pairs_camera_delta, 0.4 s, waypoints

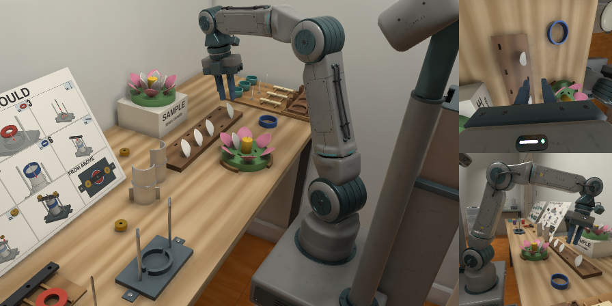R -6 -173 1308, 17 90 41, 88 5 -47, 24. Camera 649, 6 -85 -52

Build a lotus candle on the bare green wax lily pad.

position x=+2 y=+1 z=+57 rotation rx=+0.4 ry=+0.0 rz=+0.2 grip=+3
